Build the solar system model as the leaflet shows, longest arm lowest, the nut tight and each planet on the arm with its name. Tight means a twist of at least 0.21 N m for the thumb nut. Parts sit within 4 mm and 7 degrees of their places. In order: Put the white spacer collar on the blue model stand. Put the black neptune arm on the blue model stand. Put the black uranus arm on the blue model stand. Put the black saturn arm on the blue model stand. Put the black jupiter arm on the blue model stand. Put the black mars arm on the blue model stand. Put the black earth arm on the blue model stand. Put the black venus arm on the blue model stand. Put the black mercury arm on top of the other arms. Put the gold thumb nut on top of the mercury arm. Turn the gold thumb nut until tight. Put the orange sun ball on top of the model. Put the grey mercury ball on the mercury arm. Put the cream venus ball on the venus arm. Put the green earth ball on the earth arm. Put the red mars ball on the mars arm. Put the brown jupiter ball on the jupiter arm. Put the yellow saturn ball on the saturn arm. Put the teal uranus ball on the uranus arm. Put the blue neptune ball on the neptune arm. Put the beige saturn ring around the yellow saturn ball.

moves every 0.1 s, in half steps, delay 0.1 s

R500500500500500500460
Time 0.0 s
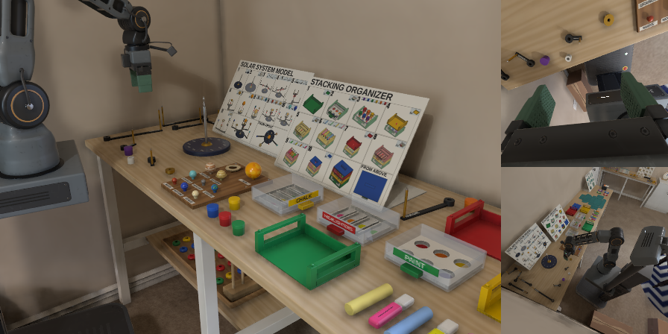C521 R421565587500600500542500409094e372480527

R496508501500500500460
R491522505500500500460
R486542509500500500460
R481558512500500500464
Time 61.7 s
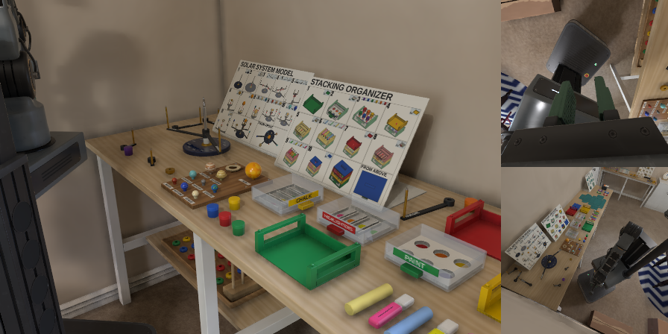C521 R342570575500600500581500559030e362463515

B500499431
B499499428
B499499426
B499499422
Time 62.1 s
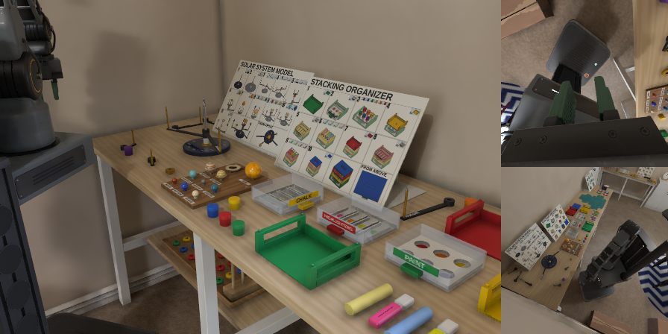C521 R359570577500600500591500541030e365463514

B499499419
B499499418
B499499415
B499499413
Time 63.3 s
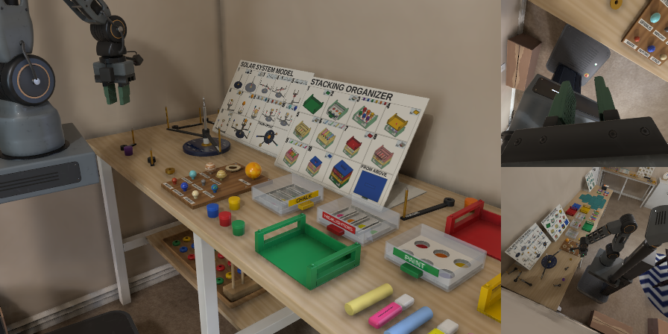C521 R415570556500600500594500467030e377463506

B499498408
B499498408
B499498408
B499498409
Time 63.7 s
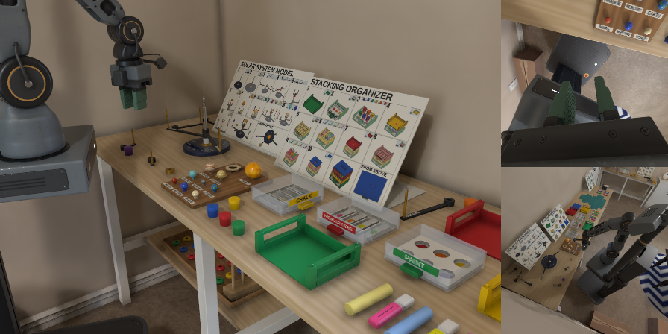C521 R429570540500600500582500443030e379463502

B499498411
B499498412
B499498414
B499497415
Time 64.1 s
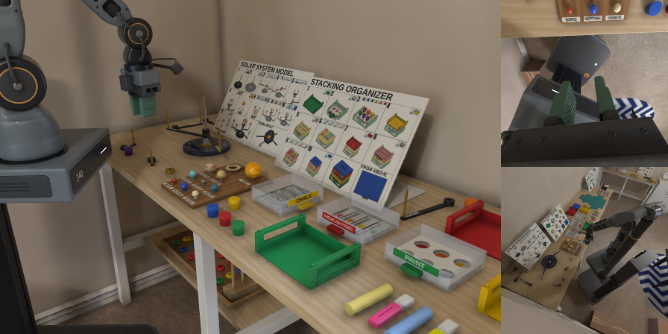C521 R438570522500600500566500425030e380463497

B499497417
B499497420
B499497422
B499497424
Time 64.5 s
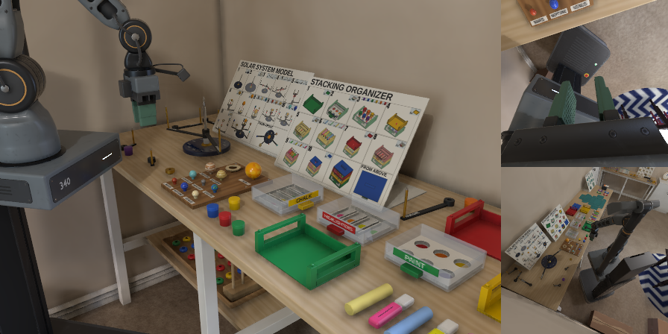C521 R441570503500600500546500411030e379463493

B499497426
B499497430
B499497433
B498497438
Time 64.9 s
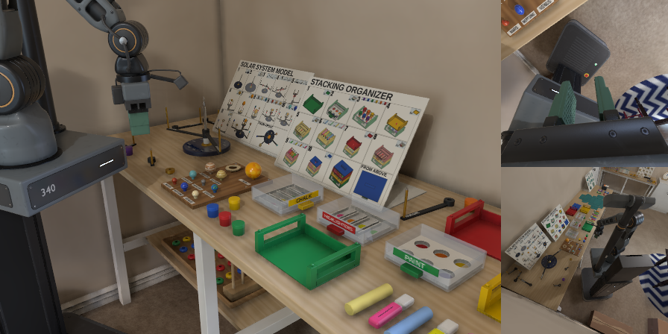C521 R441570486500600500527500404030e379463489

B498497441
B498497443
R501500502 B498497445
B497497450
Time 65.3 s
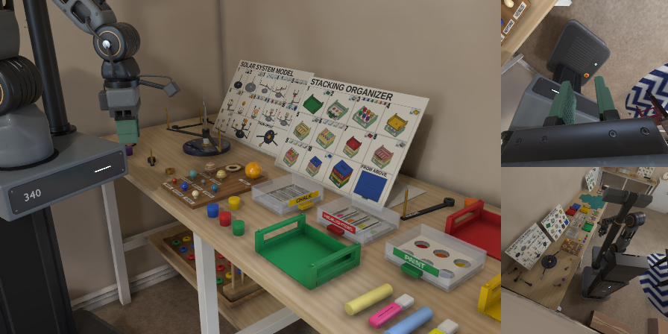C521 R438570472500600500509500400030e377463486

B497497454
B498497458
B498496460
B499496466
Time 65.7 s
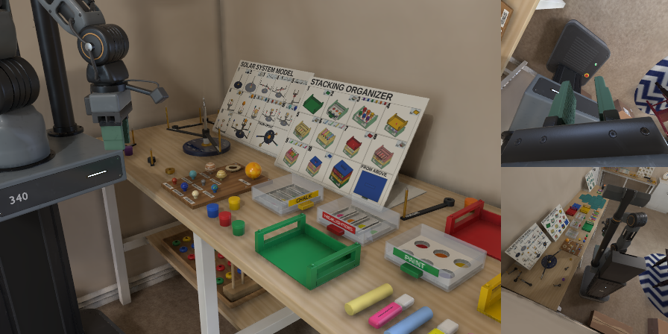C521 R435570464500600500498500400030e376463484

B499496470
B499496475
B498496480
B499496483
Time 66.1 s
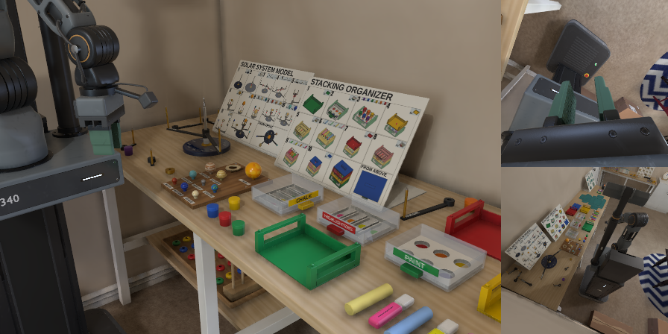C521 R432570458500600500490500400030e375463484

B499496487
B499496491
R501500502
hold
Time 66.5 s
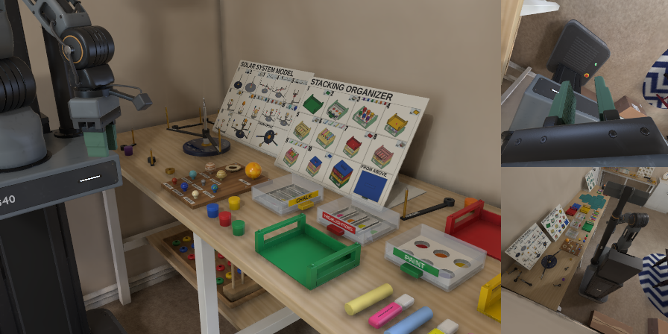C521 R431570457500600500488500401030e374463483

hold
hold
hold
B501500501
B506500503
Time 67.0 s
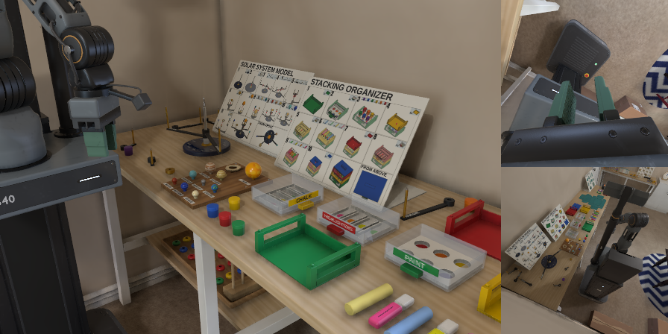C521 R431570457500600500488500401030e374463483

B513500508
B521500515
B529501523
B536501530
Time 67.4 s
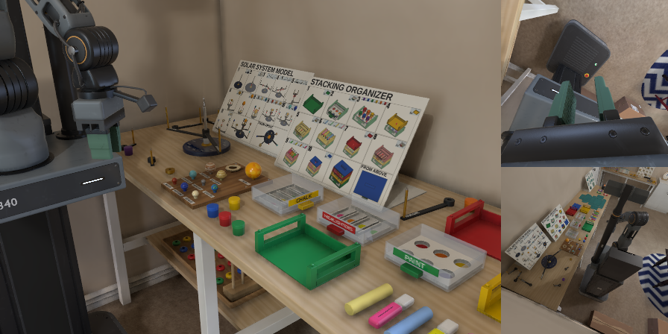C521 R437570452500600500489500401030e379463477

R502500499 B543502534
B549503537
B555503539
B560504540
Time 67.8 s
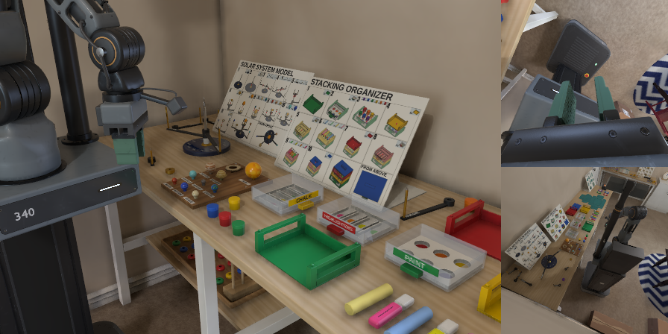C521 R455570442500600500499500400030e393463463

B564504541
B568505542
B571505541
B573505541
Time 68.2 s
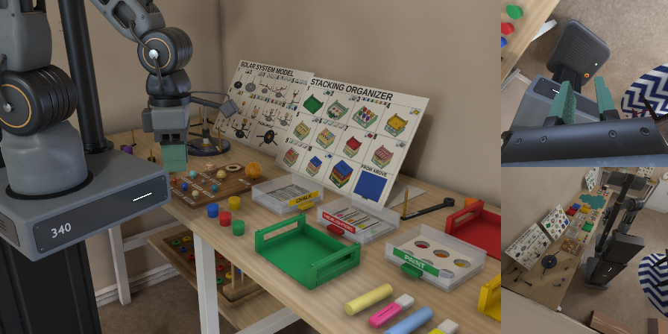C521 R480570432500600500511500401030e415463446

B576505540
B577504540
B576504540
B575504540
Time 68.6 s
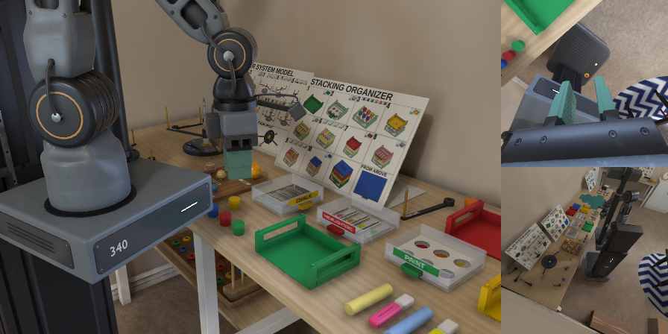C521 R508570423500600500524500403030e442463430

B573504540
B571504536
B567503535
B562503532
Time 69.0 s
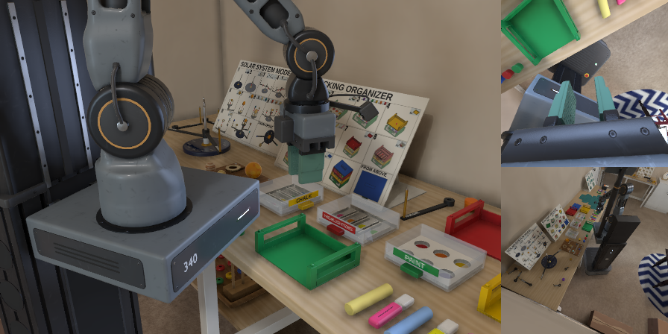C521 R534570419500600500534500406030e468463417

B558503530
B553502528
B546502522
B539502519
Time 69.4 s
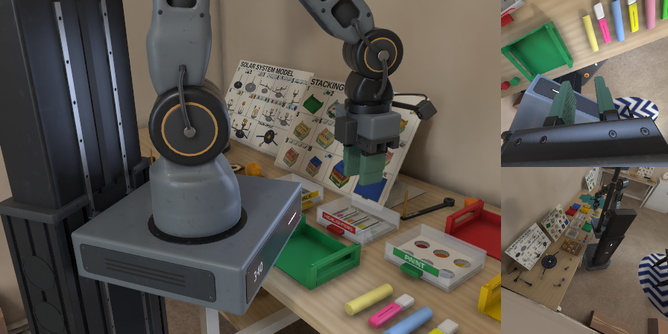C521 R554570418500600500543500410030e490463410

B533501515
B526501509
B518501505
B511501503
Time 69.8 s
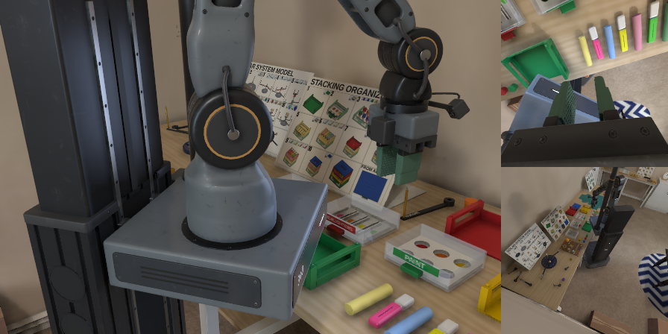C521 R563570417500600500545500411030e501463407

hold
hold
hold
hold
